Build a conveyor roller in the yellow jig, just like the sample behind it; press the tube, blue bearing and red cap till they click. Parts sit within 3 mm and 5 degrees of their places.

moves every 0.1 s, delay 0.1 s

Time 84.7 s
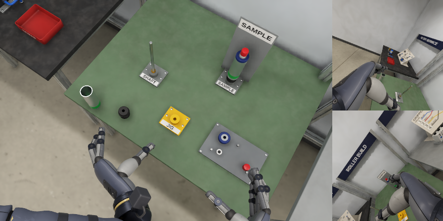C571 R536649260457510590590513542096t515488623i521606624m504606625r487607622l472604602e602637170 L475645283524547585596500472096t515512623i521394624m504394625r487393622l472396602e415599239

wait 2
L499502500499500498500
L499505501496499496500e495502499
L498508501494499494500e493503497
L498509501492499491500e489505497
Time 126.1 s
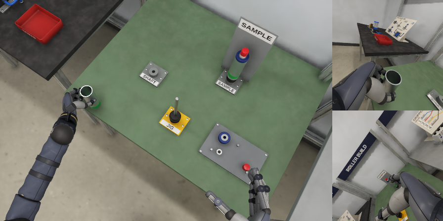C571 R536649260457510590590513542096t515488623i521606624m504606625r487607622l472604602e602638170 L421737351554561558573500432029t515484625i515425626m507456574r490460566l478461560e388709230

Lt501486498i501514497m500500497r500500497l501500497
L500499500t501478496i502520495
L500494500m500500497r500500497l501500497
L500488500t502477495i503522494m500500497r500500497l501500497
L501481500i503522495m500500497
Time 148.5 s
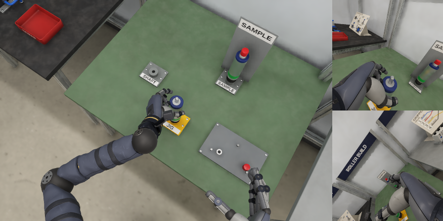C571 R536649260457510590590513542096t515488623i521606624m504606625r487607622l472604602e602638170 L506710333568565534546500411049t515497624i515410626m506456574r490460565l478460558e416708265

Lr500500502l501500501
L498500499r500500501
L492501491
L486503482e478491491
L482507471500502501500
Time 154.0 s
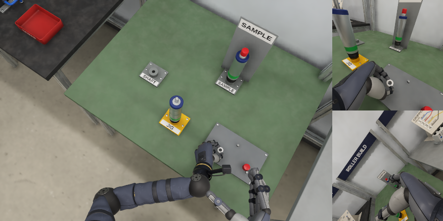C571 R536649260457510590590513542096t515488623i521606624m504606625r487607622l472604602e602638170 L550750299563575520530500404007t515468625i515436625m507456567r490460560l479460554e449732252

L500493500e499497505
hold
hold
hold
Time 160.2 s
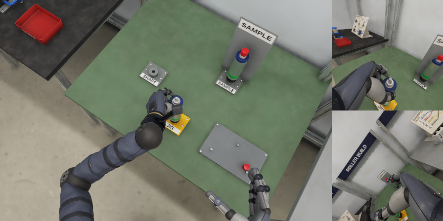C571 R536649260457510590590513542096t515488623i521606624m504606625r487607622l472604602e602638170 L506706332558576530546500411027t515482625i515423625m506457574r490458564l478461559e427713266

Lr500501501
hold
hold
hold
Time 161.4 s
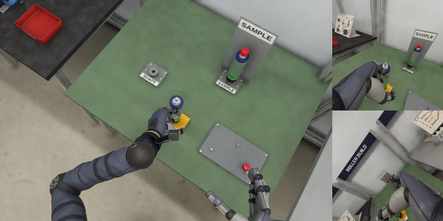C571 R536649260457510590590513542096t515488623i521606624m504606625r487607622l472604602e602638170 L512706311565575512518500402027t515482625i515424625m506456574r490459566l478461559e420715262

L528512478499519499500
L528514482499519499500
L529516486500518499500
L530516489500518499500
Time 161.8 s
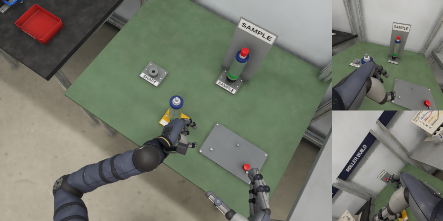C571 R536649260457510590590513542096t515488623i521606624m504606625r487607622l472604602e602638170 L523711303567574495493499400027t515482625i515424625m506456574r490459566l478461559e421716261

L530516491500519500500
L529517493500519500500
L530518495500518499500
L531519497500518499500
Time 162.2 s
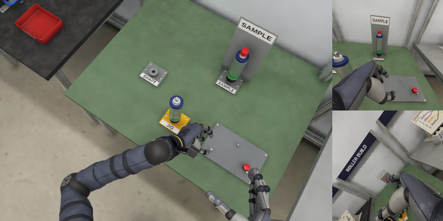C571 R536649260457510590590513542096t515488623i521606624m504606625r487607622l472604602e602638170 L536718298563574477466499406027t515482625i515424625m506456574r490459566l478461559e427718262

L531520498500518499500
L531521499500518499500
L532522500500518499500
L532522501500518500500
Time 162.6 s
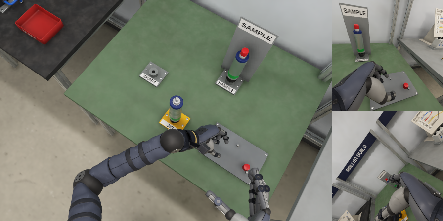C571 R536649260457510590590513542096t515488623i521606624m504606625r487607622l472604602e602638170 L549727296555574461442499418027t515482625i515424625m506456574r490459566l478461559e436718265

L531525502500518500500
L531527503500518500500
L529526502500515499500
L525522501500513499500
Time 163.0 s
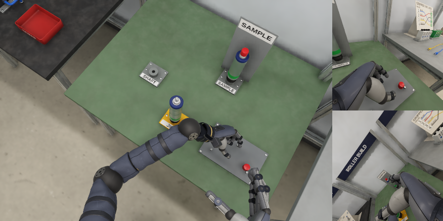C571 R536649260457510590590513542096t515488623i521606624m504606625r487607622l472604602e602637170 L563739297542573446421499438027t515482625i515424625m506456574r490459566l478461559e456718268

L518518500501509500500
L511513500501506500500
L505507500
L501502500500501500500
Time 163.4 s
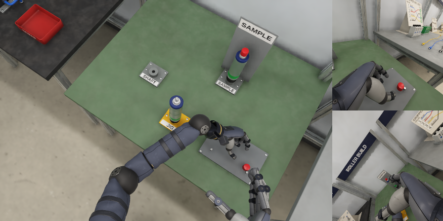C571 R536649260457510590590513542096t515488623i521606624m504606625r487607622l472604602e602638170 L568745297536573442415500447027t515482625i515424625m506456574r490459566l478461559e464717267

hold
hold
hold
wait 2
L504506494
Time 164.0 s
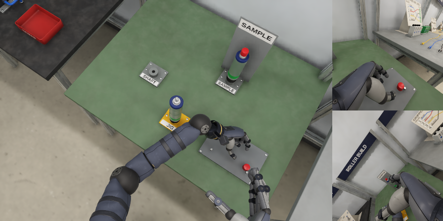C571 R536649260457510590590513542096t515488623i521606624m504606625r487607622l472604602e602638170 L568745297536573442415500447027t515482625i515424625m506456574r490459566l478461559e465717267

L509513488
L513519483
L513520482
L511517483
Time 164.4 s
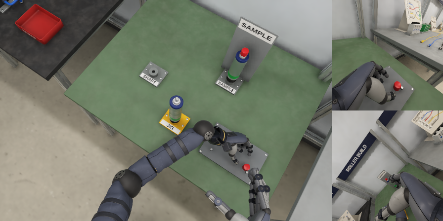C571 R536649260457510590590513542096t515488623i521606624m504606625r487607622l472604602e602638170 L572751291536573442415500447027t515482625i515424625m506456574r490459566l478461559e467719265

L508514486
L506509490
L505505493t500495500i500504500
L502502497t500488500i500512500
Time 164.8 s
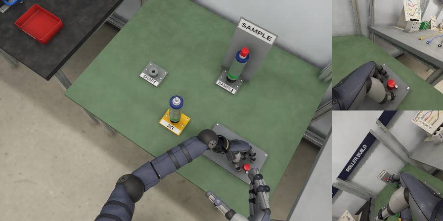C571 R536649260457510590590513542096t515488623i521606624m504606625r487607622l472604602e602638170 L576756286536573442415500447026t515482625i515424625m506456574r490459566l478461559e469722262

L500502498t500487500i500512500
Lt500488500i501513500
Lt500497499i501504499
Lt500492497i501509497m500500498r500500498l501500498
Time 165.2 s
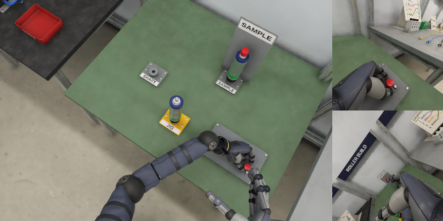C571 R536649260457510590590513542096t515488623i521606624m504606625r487607622l472604602e602638170 L576757285536573442415500447011t515471626i515434627m507456574r490459566l478461559e469723261

Lt501486495i502514495m500500497r500500497
Lm500500497l501500497
Lt501484496i502514496m500500497r500500497
Lt501485496m500500497r500500497l501500497
L500499500m500500497
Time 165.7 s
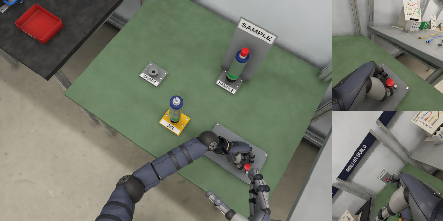C571 R536649260457510590590513542096t515488623i521606624m504606625r487607622l472604602e602638170 L576757285536573442415500447010t515471624i515436625m507456571r490459562l479461557e469723261

L500494500m500500497r500500497l500500498
L500489500m500500497l500500498
L500483500
L500480501m500500497r500499498l500499498
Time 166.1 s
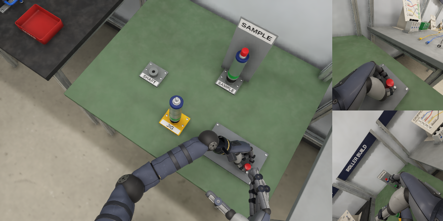C571 R536649260457510590590513542096t515488623i521606624m504606625r487607622l472604602e602638170 L576755285536573442415500447010t515471624i515436625m507456567r490460559l479461554e468722262

L501481501
L500486500
L500492500m500499498r500499499l500499499
hold
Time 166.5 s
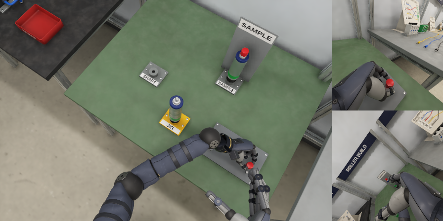C571 R536649260457510590590513542096t515488623i521606624m504606625r487607622l472604602e602638170 L576747285536573442415500447010t515471624i515436625m507456564r490459557l479460552e468721264

hold
Lr499499499l500499500
L499499500
L494493503500498500500
L486486508500495500500
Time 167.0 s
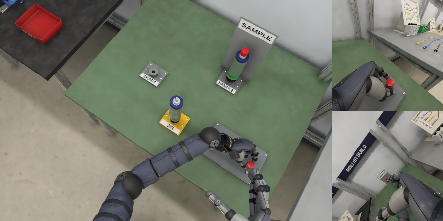C571 R536649260457510590590513542096t515488623i521606624m504606625r487607622l472604602e602638170 L576746286536573442415500447011t515471624i515436625m507455562r490457556l478458551e468720264

L476476512500492500500
L469468513500490500500
L467462515500489500500
L469460516500488500500
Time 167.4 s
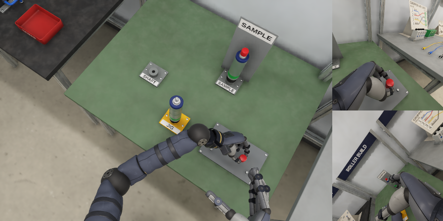C571 R536649260457510590590513542096t515488623i521606624m504606625r487607622l472604602e602638170 L565735291543573447423500436011t515471624i515436625m507455562r490457556l478458551e457720266

L470459516500486500500
L469459516499486500500e471485509
L469459516499486500500
L470460516500485500500
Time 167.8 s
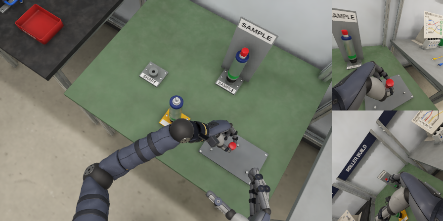C571 R536649260457510590590513542096t515488623i521606624m504606625r487607622l472604602e602638170 L552718299553573457438500422011t515471624i515436625m507455562r490457556l478458551e444715270

L471461517500485500500
L470460519500485500500
L468462521500485500500
L465467523500485500500
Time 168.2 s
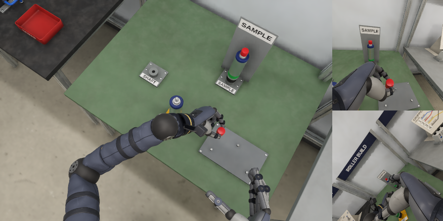C571 R536649260457510590590513542096t515488623i521606624m504606625r487607622l472604602e602638170 L540701307562573471457500410011t515471624i515436625m507455562r490457556l478458551e435708273

L462473525500486500500
L459479527500486501500
L458487530500486501500
L459495532500487500500
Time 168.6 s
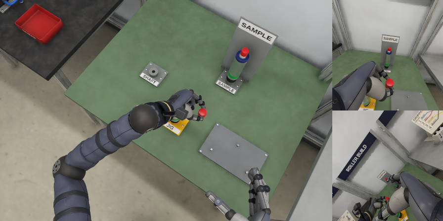C571 R536649260457510590590513542096t515488623i521606624m504606625r487607622l472604602e602638170 L523690319566573485477500403011t515471624i515436625m507455562r490457556l478458551e426701274

L463501530500490500500
L469505525500492500500
L478508518500494500500
L486509511500495500500
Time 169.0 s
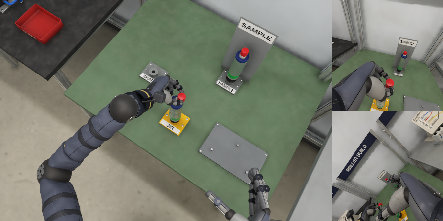C571 R536649260457510590590513542096t515488623i521606624m504606625r487607622l472604602e602638170 L508691331568573494492500400011t515471624i515436625m507455562r490457556l478458551e416698271

L493510505
L498511501
hold
L500502499
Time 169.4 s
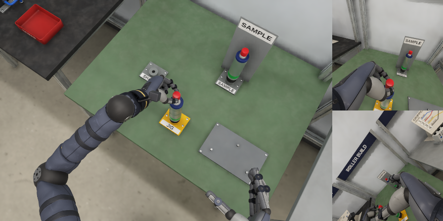C571 R536649260457510590590513542096t515488623i521606624m504606625r487607622l472604602e602637170 L506695333568573496495500400011t515471624i515436625m507455562r490457556l478458551e413699269

hold
L500500500
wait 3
L502501498
L503502497
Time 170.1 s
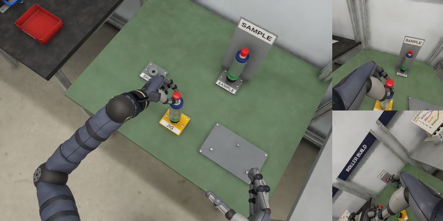C571 R536649260457510590590513542096t515488623i521606624m504606625r487607622l472604602e602637170 L506695333568573496495500400011t515471624i515436625m507455562r490457556l478458551e413699269

L502503498
L501503500
L500504500
L500505500
